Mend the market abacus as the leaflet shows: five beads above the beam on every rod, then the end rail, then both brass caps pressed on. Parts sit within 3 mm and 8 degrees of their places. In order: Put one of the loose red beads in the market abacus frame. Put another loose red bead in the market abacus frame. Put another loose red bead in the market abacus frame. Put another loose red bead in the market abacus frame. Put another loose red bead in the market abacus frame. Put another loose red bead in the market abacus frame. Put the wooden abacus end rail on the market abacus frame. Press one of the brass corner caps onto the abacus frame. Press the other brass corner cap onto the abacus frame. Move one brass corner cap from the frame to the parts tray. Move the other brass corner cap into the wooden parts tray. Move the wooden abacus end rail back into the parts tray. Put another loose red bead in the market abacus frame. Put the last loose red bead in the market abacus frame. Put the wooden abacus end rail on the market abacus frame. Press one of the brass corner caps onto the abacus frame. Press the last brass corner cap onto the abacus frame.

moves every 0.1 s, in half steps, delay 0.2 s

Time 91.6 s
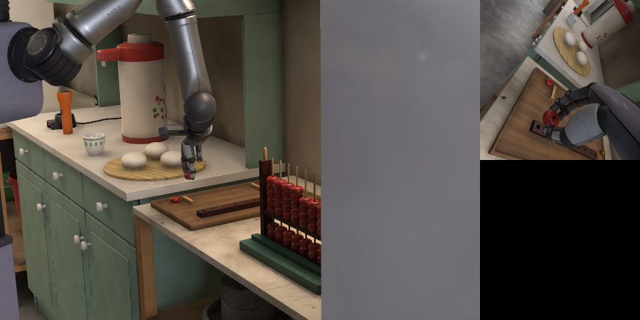C515 R465625705500600500480500598016t512525604i520555606m505552604r492535547e451510687

R552434461500540500500
R556438461500540500500
R559442457500540500500
R561444456500538500500
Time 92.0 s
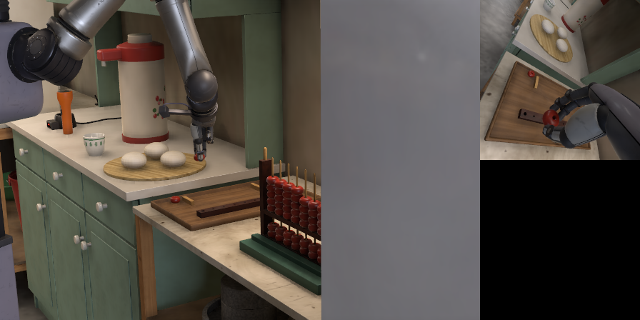C515 R472613700500600500501500600016t512525604i520555606m505552604r492536547e444503686

R562446456500538500500e485486497
R561446454500538500500
R561448454500538500500
R561450449500538500500
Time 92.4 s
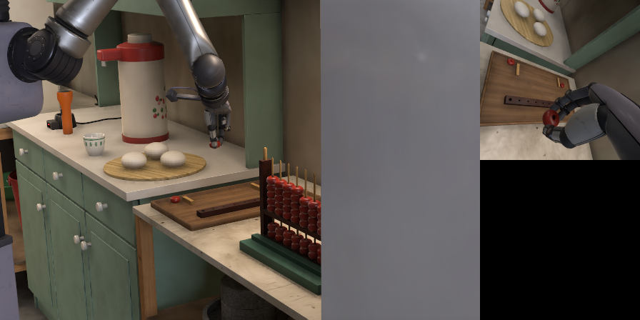C515 R482604693499600500522500597016t512525604i520555606m505552604r492536547e441500686

R560454446499540498500
R560456443499540498500
R558460440499540498500
R557466436500538500500e510508485
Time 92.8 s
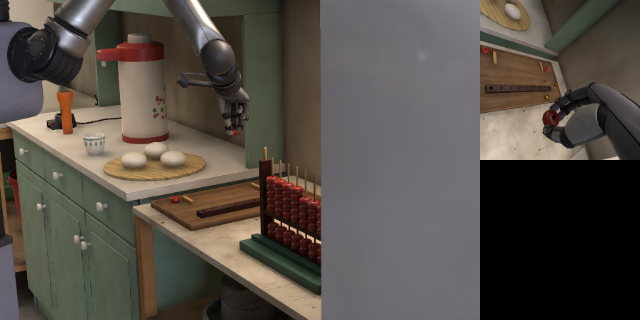C515 R491597685499600501542500591016t512525604i521555606m505552604r492536547e440499686

R554472431500538500500i498491497m500498500r500501500
R553478424500538500500
R551482421499538498500
R549488422499538498500
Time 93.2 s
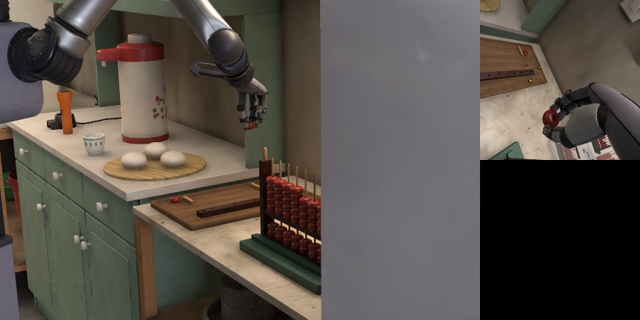C515 R501591676499600501560500580016t512524604i520555605m505552604r492536547e441500685

R545492422499540498500
R542498421500540500500
R539500420500538500500e525524471
R538502419500534500500
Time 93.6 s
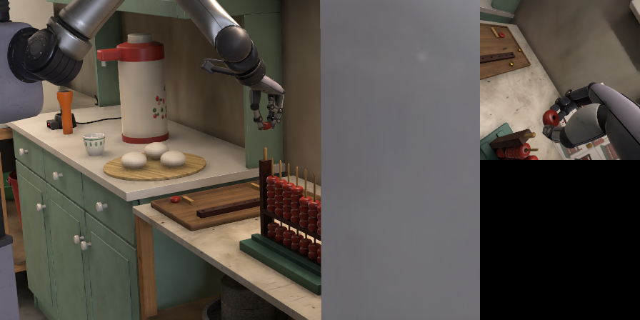C515 R509589663500600501575500566016t512524604i520555605m505552605r492537547e444503682

R540502418499526498500
R539502416499518498500
R539502416
R538502414
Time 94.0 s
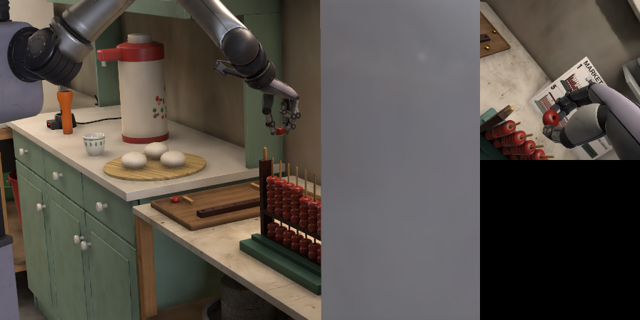C515 R515589650500600501587500550016t512524604i520555605m505552605r492537547e448507677

R537508417
R533518426
R525532441
R515540460
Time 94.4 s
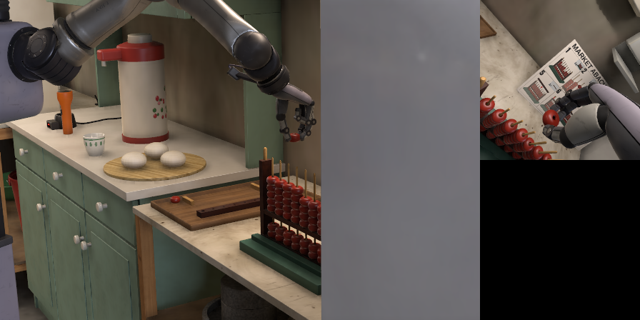C515 R522590637500600501588500547016t512524604i520555605m505552605r492537547e453515669

R507542478e507536467
R502536490
R499528498
hold
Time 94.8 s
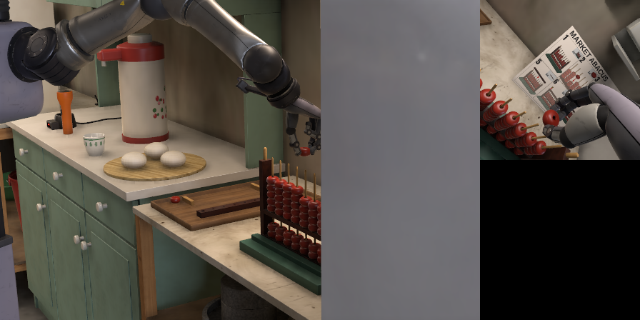C515 R526596629500600501588500547016t512524604i520555605m505552605r492537547e456523662

hold
hold
hold
hold
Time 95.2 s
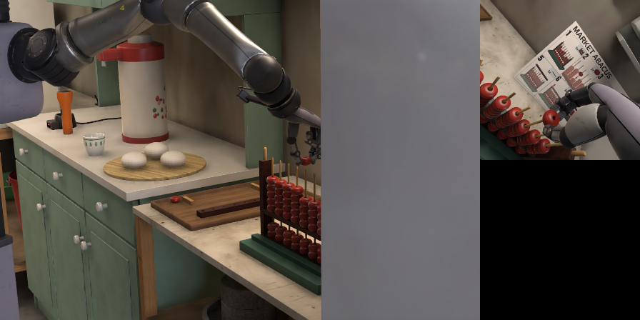C515 R526599628500600501589499547016t512524604i520555605m505552605r492537547e456524661

hold
R499502503
R499506503
R500510504
R502514504
R502516504
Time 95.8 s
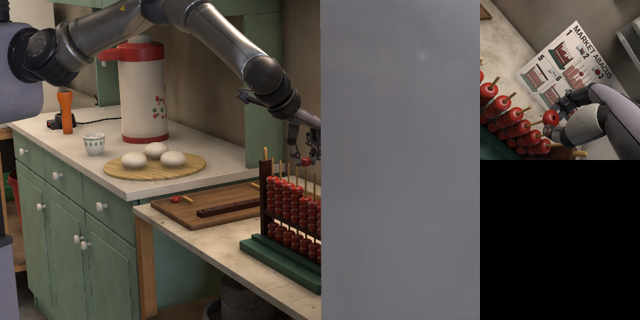C515 R526600629500600501589499547016t512524604i520555605m505552605r492537547e456525660

R499518503
R498520501
R496520502
R498520501
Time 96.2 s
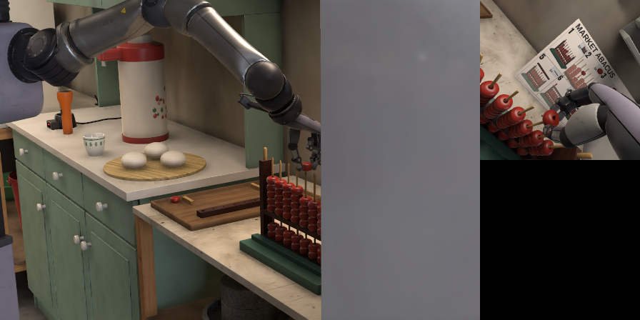C515 R526603629500600501588499547016t512524604i520555605m505552605r492537547e457526660

R498520501
R496516502
R496512502
hold
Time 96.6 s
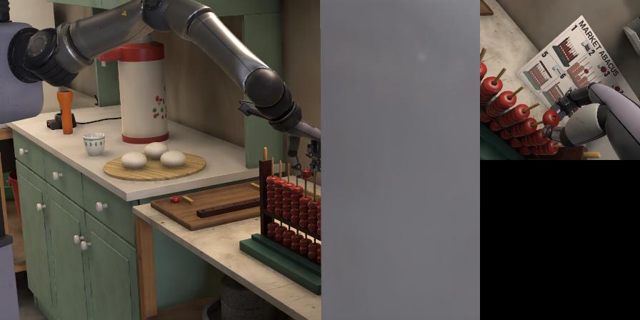C515 R526606629500600501588499547016t512524604i520555605m505552605r492537547e457528659

hold
hold
R498498501
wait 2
Rt502508498i499494498
Rt501503500i500498500m500499500
Rt500499500i500501500m500501500
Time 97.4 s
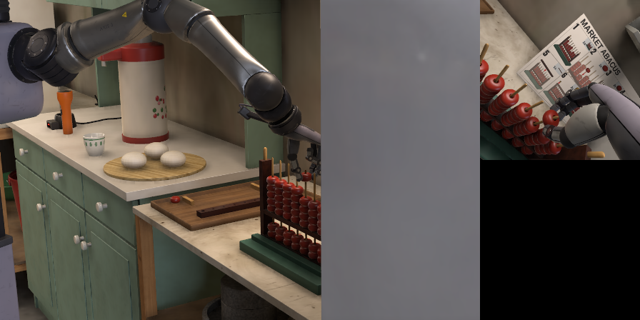C515 R526608629500600501589499547016t512524604i520555605m505552605r492537547e458528659

Rt500498500i500502500m500502500
Rt500497500i500503500m500504500
Rt500496500i500504500m500505500
Rt500491500i500509500m500512500r500498504
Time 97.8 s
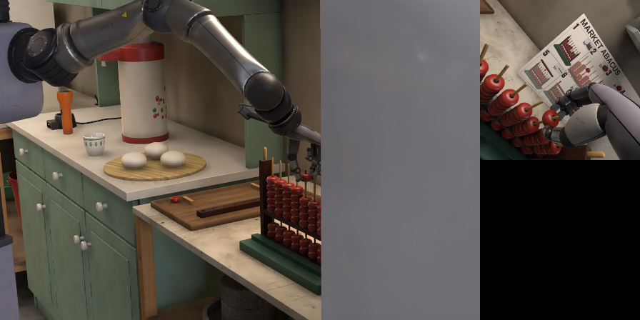C515 R526608629500600501589499547019t512523605i520557605m505553605r492537547e458528659

Ri500507500m500510500r500498505
Rr500498506
Rr500499504
Rr500499503
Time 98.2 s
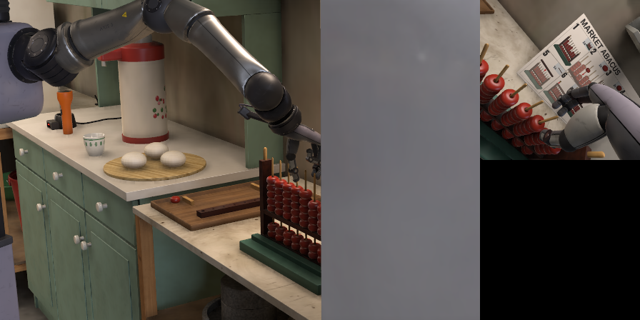C515 R526608629500600501589499547035t512515605i520564605m505563605r492535550e458528659

Rr500500502
hold
Rr500500501
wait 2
R498492501
R496484502
R496472502
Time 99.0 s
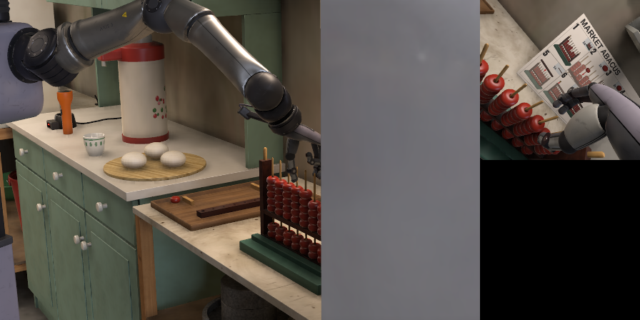C515 R526608629500600501589499547040t512513604i520566605m505565605r492534555e458528659

R496460502
R496446502
R497436506e490470512
R493430522
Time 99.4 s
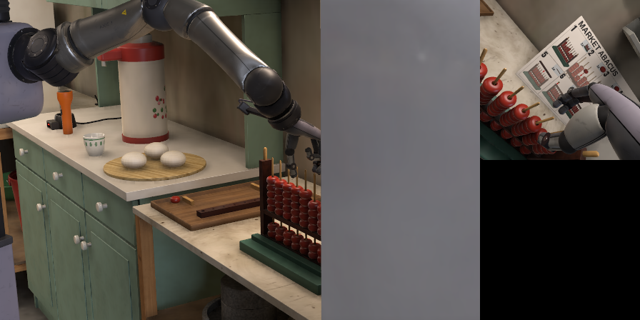C515 R526604629500600501589499546040t512513604i520566605m505565605r492534555e457527660

R486432542500498500500
R476450562500492500500
R467470579500482500500
R465486587500474500500
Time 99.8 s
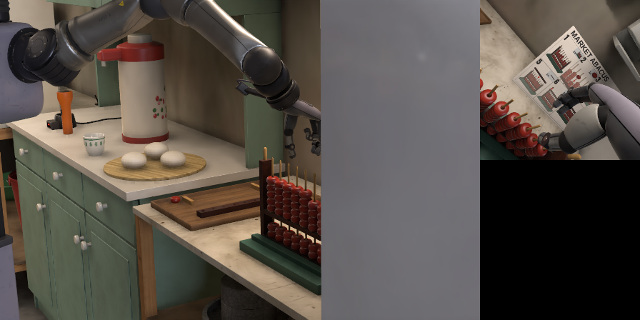C515 R525595631500600501588499547040t512513604i520566605m505565605r492534555e455521663

R464494589500466500500e482462534
R463496588500462500500
R463498588500460500500
R463500588501460502500
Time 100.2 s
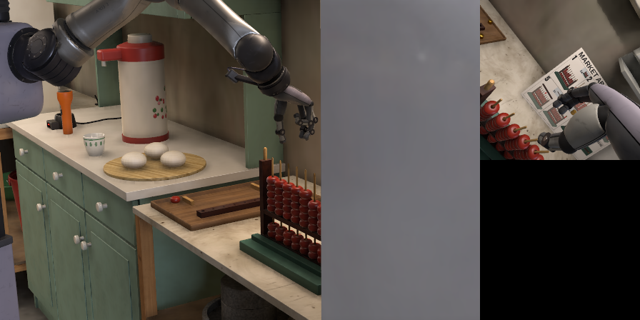C515 R520591643501600501583499556040t512513604i520566605m505565605r492534555e452513671

R464502589501458502500
R464504589501458502500e486482525
R464508589500460500500
R465514591500460500500
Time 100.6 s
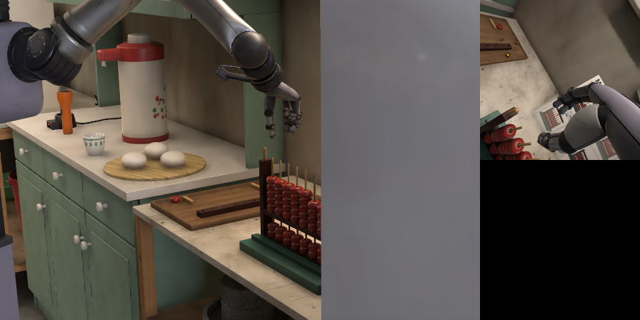C515 R515591657500600501568499573040t512513604i520566605m505565605r492534555e450509676

R467518592500460500500
R471522590500460500500
R473526589500460500500
R473530587500460500500e506508520
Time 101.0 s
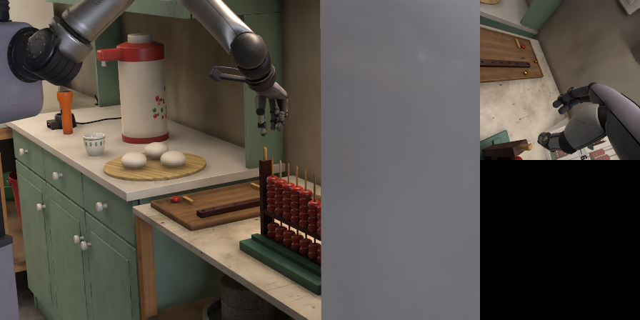C515 R510593671500600501551499586040t512513604i520566605m505565605r492534555e448506680

R477534585500460500500
R478540582500460500500
R480544581500460500500
R481548580500458500500
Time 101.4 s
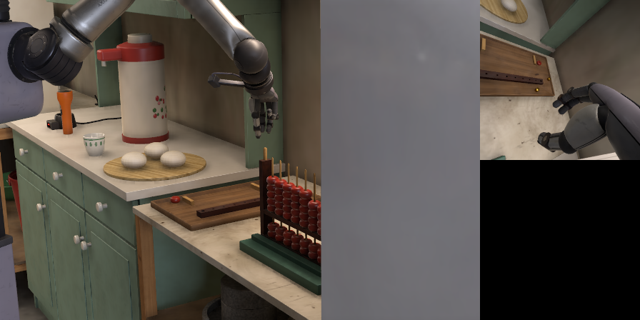C515 R506598685500600500531500595040t512513604i520566605m505565605r492534555e448507684

R480550578500460500500
R482552577501460502500
R484554576500460500500e524542524
R486554576500460500500
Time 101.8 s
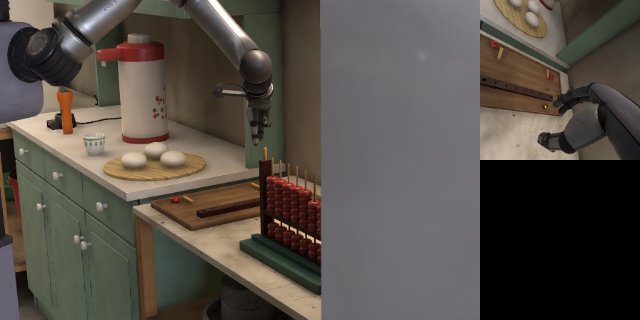C515 R503605697500600500509500600040t512513604i520566605m505565605r492534555e451511688

R487556577502460499500
R484556576502460499500
R481560576500460500500
R483562570500460500500
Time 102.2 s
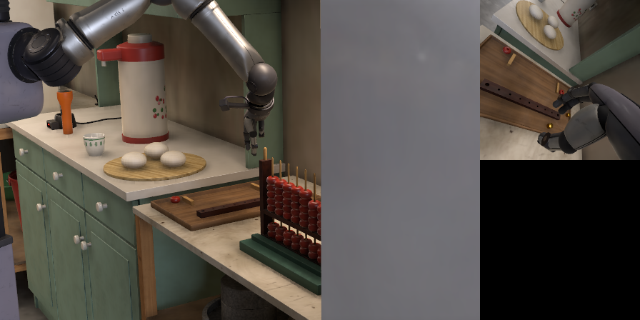C515 R501614709499600500487500599040t512513604i520566605m505565605r492534555e455518693

R485564565500460500500
R485570558502460499500
R486574550502462499500
R486576542502472499500
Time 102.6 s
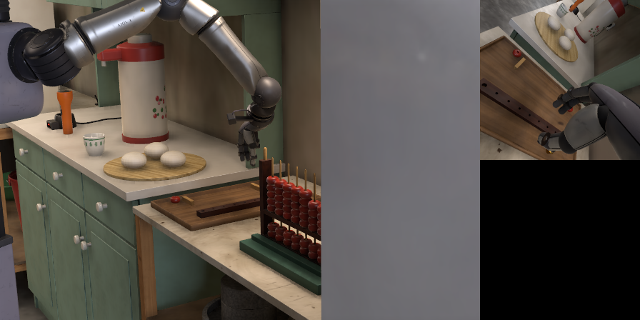C515 R499624720499600500466500594040t512513604i520566605m505565605r492534555e457527699

R487574532500484500500
R489564522e509558509
R491554516
R492540511
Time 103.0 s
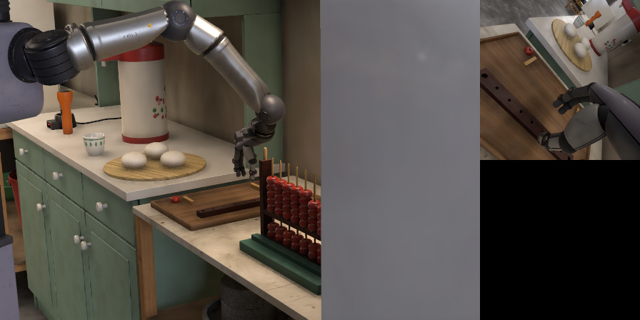C515 R497636728499600500451500587040t512513604i520566605m505565605r492534555e459539704

R495528507
R496516505
hold
hold
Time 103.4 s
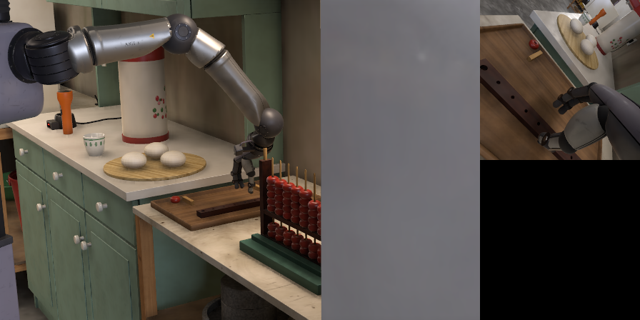C515 R496643730499600500450500587040t512513604i520566605m505565605r492534555e460545705

hold
hold
R497502499
R497508499
R497518499
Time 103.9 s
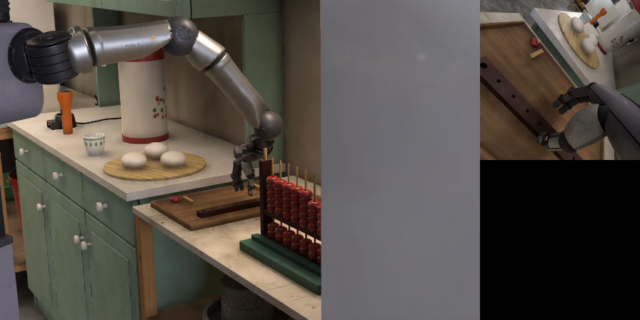C515 R496644730499600500450500587040t512513604i520566605m505565605r492534555e460546705

R497528499
R497534499
R498534501
R498530501
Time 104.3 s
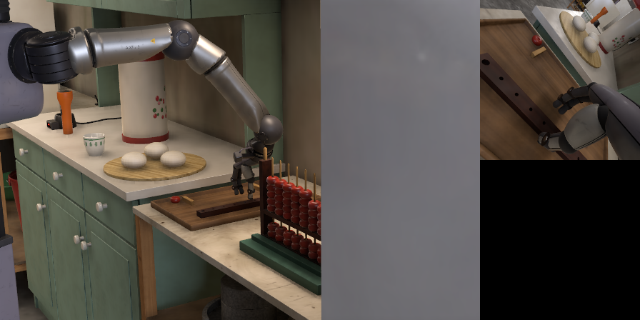C515 R495648730499600500450500587040t512513604i520566605m505565605r492534555e460548705

R498522501
R497514499
hold
hold
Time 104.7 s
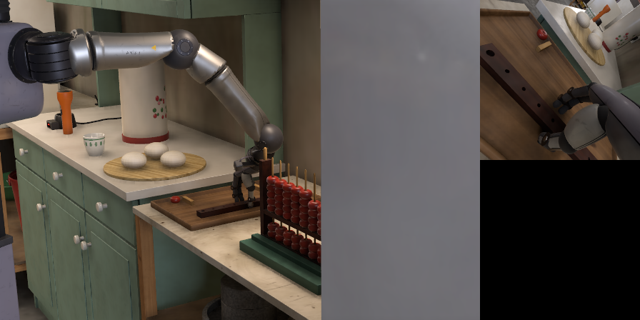C515 R496652730499600500450500587040t512513604i520566605m505565605r492534555e461554705

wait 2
Rt501505500i500495500m500495500
hold
Rt500505500i500495500m500495500
Rt500505500i500494500m500495500
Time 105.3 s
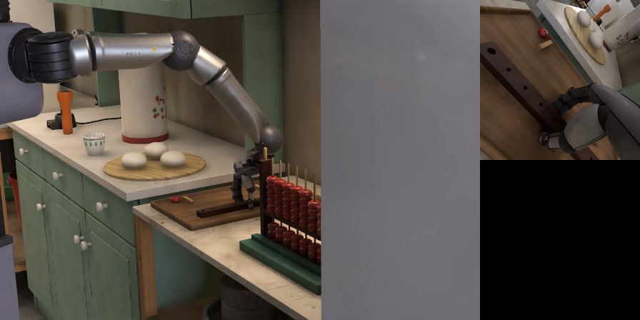C515 R496653730499600500450500587038t512514605i520565605m505565605r492534555e461554705

Rt500504500i500494500m500495500
Rt500504500i500494500m500495500
Rt500504500i500494500m500495500
Rt500505500i500494500m500495500
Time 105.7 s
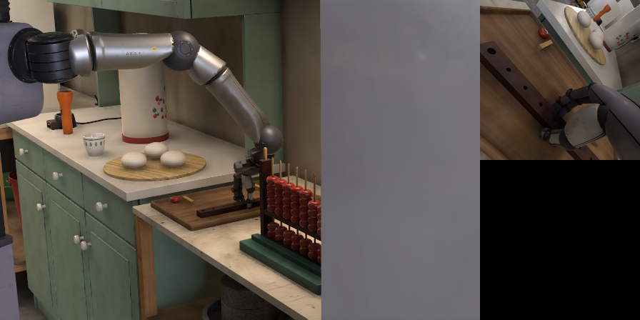C515 R496653730499600500450500587025t513520605i520557606m505558605r492534555e461554705

Rt500504499i499497499m500499499
Rt501512497i499494498m500496498r500500498
Rt502520493i498491496m500493496
Rt502522492i498489496m500491496r500500497
Rt502522493i498488496m499490496
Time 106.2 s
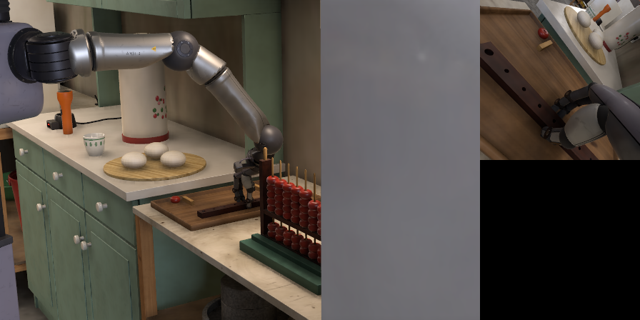C515 R496653730499600500450500587020t513521605i520554606m505555605r492534555e461554705

Rt502521493r500500498
Rr500500498
R497494499r500500498
R497490499
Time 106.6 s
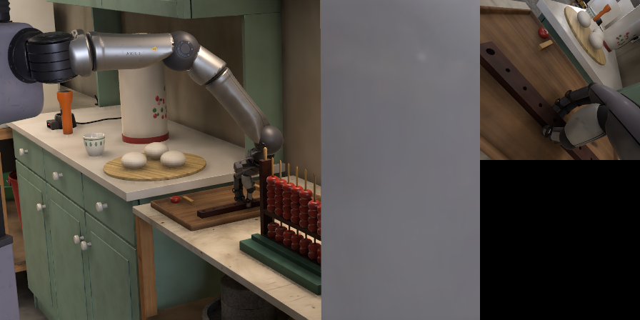C515 R496653730499600500450500587018t513523604i520554605m505554605r492534552e461554705

R500484500r500500498
R498476501
R500466500
R498456501r500501498
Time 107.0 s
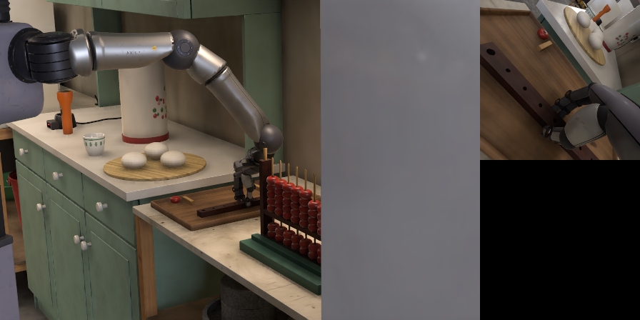C515 R496652730499600500450500587018t513523604i520554605m505554605r492534550e461554705

R497446499
R497436499e498444492
R498428496500502500500
R497424495500506500500r500501499
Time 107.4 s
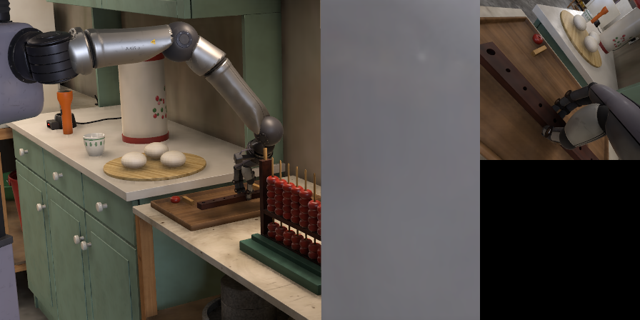C515 R496647730499600500450500587018t513523604i520554605m505554605r492534548e460548705

R497420490500514500500
R498418488500522500500
R501418484500530500500
R502422483500534500500
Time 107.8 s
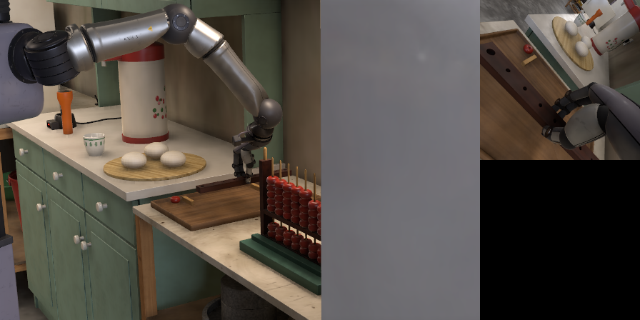C515 R496636729499600500452500588018t513523604i520554605m505554605r492535547e459538704

R503424480500536500500
R504426478500536500500
R504426473500536500500e475434475
R504426469500536500500
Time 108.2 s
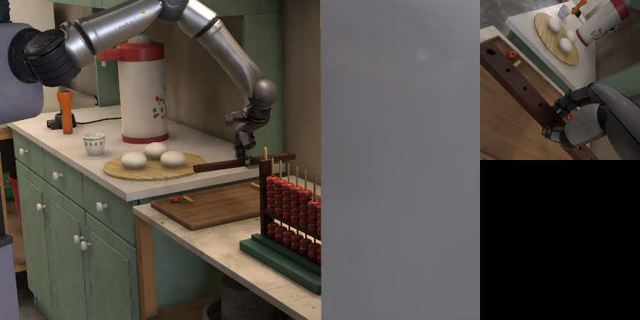C515 R496623727500600500468500595018t513523604i520554605m505554605r492536547e456526702

R505428463500536500500
R507432458500536500500
R508436455500536500500
R507438453500536500500
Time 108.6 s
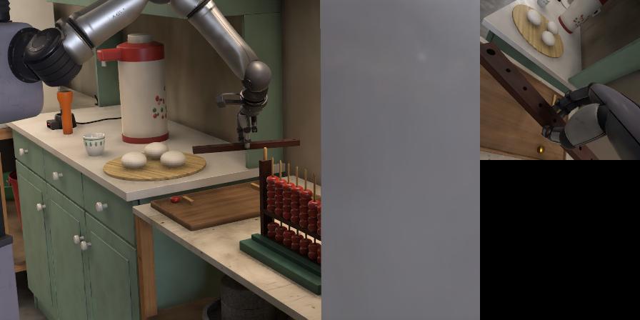C515 R497612722500600501487499599018t513523604i520554605m505554605r492536547e452515698

R507440449500536500500
R508442446500538500500
R511448444500536500500e474466477
R514454441498536501500
